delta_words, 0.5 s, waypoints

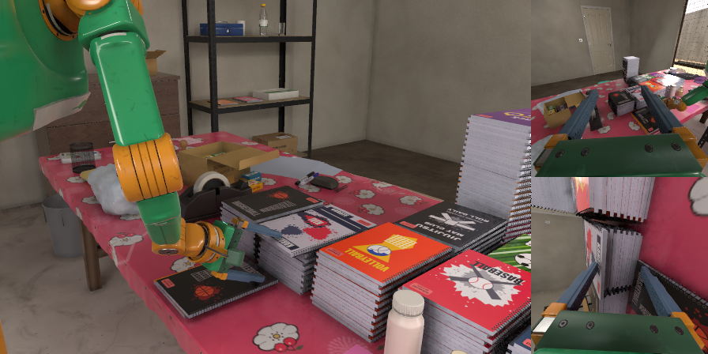R 3 414 766, 68 46 57, -36 89 -29, 80. L -447 78 888, 98 7 20, 20 -3 -98, 80. Camera 1070, 0 31 95, 100 0 0

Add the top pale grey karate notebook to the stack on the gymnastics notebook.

R left 2 up 19 near 1 tipaway 6 tipright 6 L right 0
